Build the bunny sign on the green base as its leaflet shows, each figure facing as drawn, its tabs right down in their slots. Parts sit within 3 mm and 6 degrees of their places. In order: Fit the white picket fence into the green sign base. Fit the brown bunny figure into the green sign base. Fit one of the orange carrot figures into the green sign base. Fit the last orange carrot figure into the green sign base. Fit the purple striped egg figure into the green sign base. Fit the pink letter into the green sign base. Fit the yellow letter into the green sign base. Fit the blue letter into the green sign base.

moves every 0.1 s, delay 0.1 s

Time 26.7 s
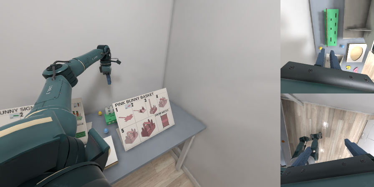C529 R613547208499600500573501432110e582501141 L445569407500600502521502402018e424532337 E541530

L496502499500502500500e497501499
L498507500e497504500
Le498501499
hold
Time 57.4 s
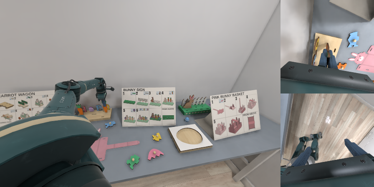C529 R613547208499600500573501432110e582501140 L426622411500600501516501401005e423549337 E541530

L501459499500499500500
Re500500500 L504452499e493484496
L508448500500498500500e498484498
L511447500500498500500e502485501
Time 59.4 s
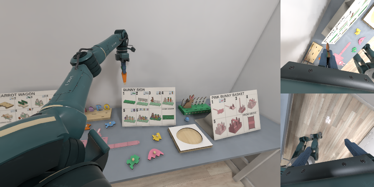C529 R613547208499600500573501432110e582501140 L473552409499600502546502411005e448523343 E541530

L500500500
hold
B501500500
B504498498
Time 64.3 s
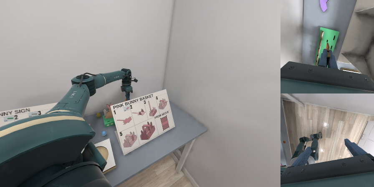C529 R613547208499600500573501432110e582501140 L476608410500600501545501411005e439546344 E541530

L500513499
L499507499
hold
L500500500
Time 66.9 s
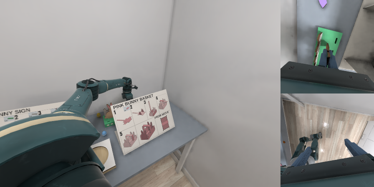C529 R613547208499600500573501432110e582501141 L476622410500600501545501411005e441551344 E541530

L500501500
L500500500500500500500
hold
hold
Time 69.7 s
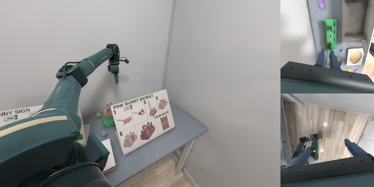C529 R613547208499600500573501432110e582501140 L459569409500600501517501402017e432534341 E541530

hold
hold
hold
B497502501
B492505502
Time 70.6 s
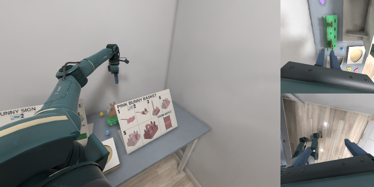C529 R612547208499600500573501432110e582501140 L459569409499600502517502402017e432534341 E541530

B462521511
B457524512
B452527513
B448529515
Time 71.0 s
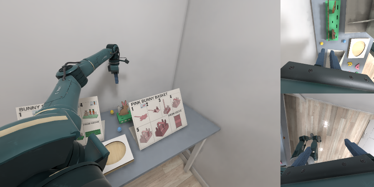C529 R613547208499600500573501432110e582501140 L459569409499600502517502402017e432534341 E541530

B444531516
B441532517
L500500500 B438533518
B437534518
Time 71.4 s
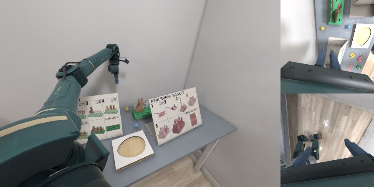C529 R613547208499600500573501432110e582501140 L459569409500600502517502402017e432534341 E541530

B435536519
B434536519
B434536519
B434536519
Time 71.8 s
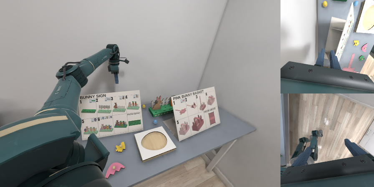C529 R613547208499600500573500432110e582501140 L459569409500600502517502402017e432534341 E541530

B435536519
B436535518
B438534517
B441532517
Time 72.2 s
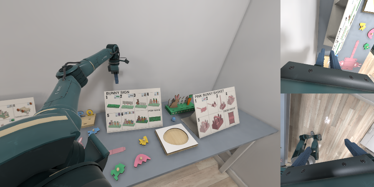C529 R613547208500600500573500432110e582501140 L459569409500600502517502402017e432534341 E541530

B445530516
B449528515
B453527514
B457524512
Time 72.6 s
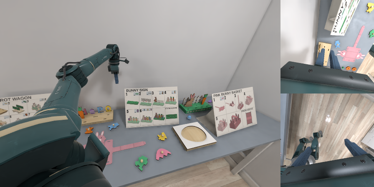C529 R613547208500600500573500432110e582501140 L459569409500600502517502402017e432534341 E541530

B462521511
B467518509
B473515508
B479512506
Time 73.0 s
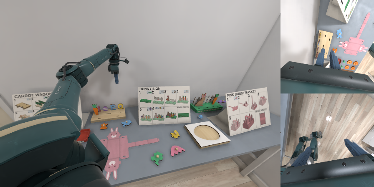C529 R613547208500600500573500432110e582501141 L459569409500600502517502402017e432534341 E541530

B486508504
B492505502
hold
hold
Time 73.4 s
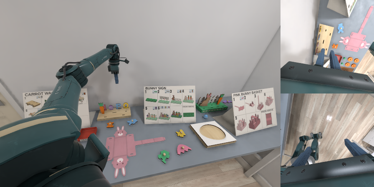C529 R613547208500600500573500432110e582501141 L459569409500600502517502402017e432534341 E541530

hold
hold
hold
L493501500
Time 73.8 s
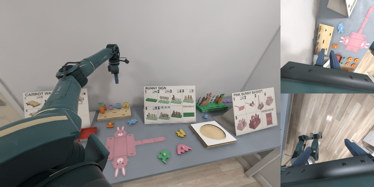C529 R613547208499600500573501432110e582501140 L459569409500600502517502402017e432534341 E541530

L484503499
L473513498
L466524498
L460532499
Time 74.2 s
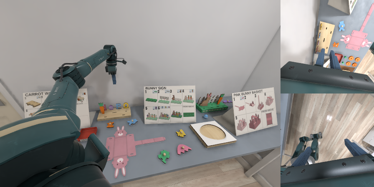C529 R613547208499600500573501432110e582501140 L453571408500600502517502402017e428535339 E541530

L457535500
L459536499
L462537499
L466539501
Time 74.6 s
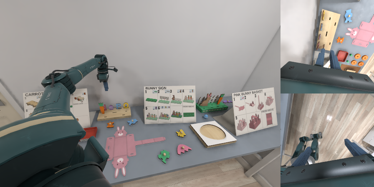C529 R613547208499600500573501432110e582501140 L436586408499600501517502402017e419541335 E541530

L469539502
L475536502
L481531501
L489522500
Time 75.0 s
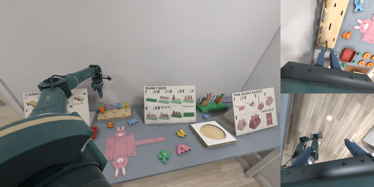C529 R613547208499600500573501432110e582501140 L423602408500600501517501402017e416545333 E541530

L495515499
L498507499
hold
L500500500
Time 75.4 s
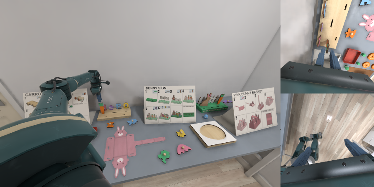C529 R613547208499600500573501432110e582501140 L420609408500600502517502402017e416546333 E541530

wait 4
L501500501
hold
hold
hold
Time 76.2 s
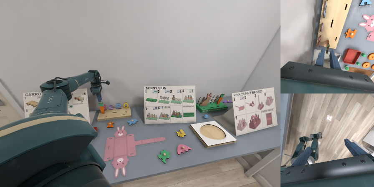C529 R613547208499600500573501432110e582501140 L420609409500600502517502402017e416546333 E541530

L500509499
L500518499500501500500
L500526499
L501529500
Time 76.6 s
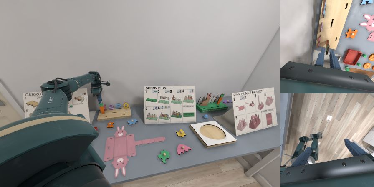C529 R613547208499600500573501432110e582501140 L420612408500600502517502401017e416547334 E541530

L501526500
L500520499
L499514499
L499510500
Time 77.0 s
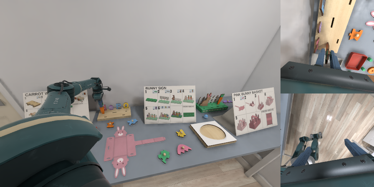C529 R613547208499600500573501432110e582501140 L420623408500600501517501401017e418550335 E541530

L500505500
hold
hold
L499500500500500500482
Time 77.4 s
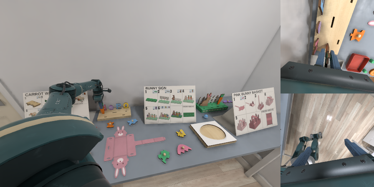C529 R613547208499600500573501432110e582501140 L420626408500600502517502401017e419551335 E541530

L500500500
hold
hold
hold
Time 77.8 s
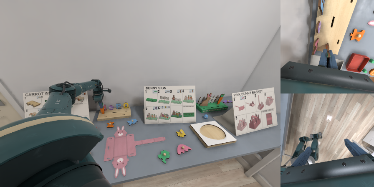C529 R613547208499600500573501432110e582501140 L420626408500600501517502401006e419551335 E541530

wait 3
L500491500
L501481499
L505470500500499500500
L510462500499498500500
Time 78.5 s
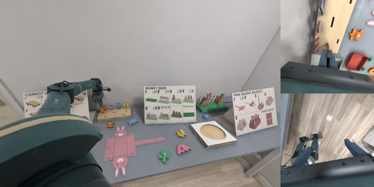C529 R613547208499600500573501432110e582501140 L420622408500600502517502401005e418550334 E541530

L517455501499497500500
L523451501500496500500
L525450501500495500500
L526451501500495500500e508486504
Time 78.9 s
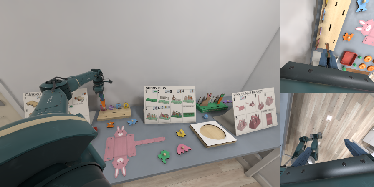C529 R613547208499600500573500432110e582501140 L426604408500600501521501402005e416546333 E541530

L530452500500495500500
L533453499500494500500
L535456498499494500500
L537457498499494500500
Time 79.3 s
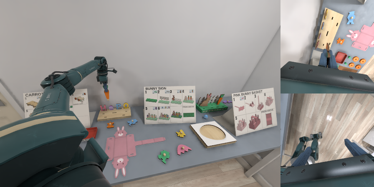C529 R613548208499600500573501432110e582501140 L438584408500600502528502404005e420541336 E541530

L538456500500494500500
L538455501500493500500
L538458501500493500500
L538463501500493500500
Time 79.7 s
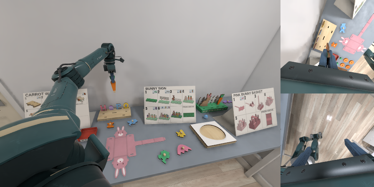C529 R613548208499600500573500432110e582501140 L454565408500600501537501407005e430534340 E541530

L534471501500494500500
L529479501500495500500
L519492501
L510503501500499500500
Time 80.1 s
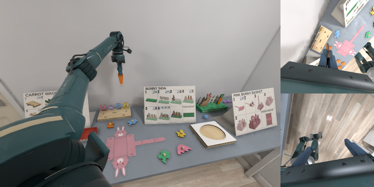C529 R613548208499600500573500432110e582501140 L468553408500600501545501411005e444527343 E541530

L503506501500499500500
hold
hold
hold
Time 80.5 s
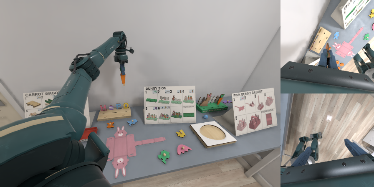C529 R613548208499600500573500432110e582501140 L471553408499600501547501412005e445527343 E541530

B502499499
B506497498
B512493496
B519489494
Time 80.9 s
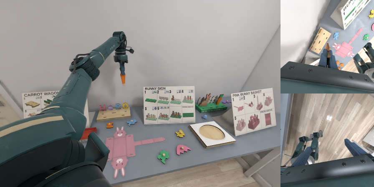C529 R613547208500600500573500432110e582501140 L471553409500600501547501412005e445527343 E541530

B526485492
B531482490
B537479488
B542476486
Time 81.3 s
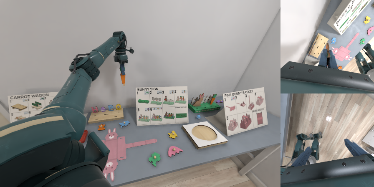C529 R613547208500600500573500432110e580501140 L471553408499600501547501412005e443527342 E541530

B547473484
B551470483
B555468482
B558466481
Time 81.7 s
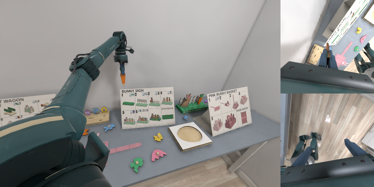C529 R613547208500600500573500432110e579501140 L471553408499600501547501412005e441527342 E541530

B561465480
B563464479
B564463478
B564462478
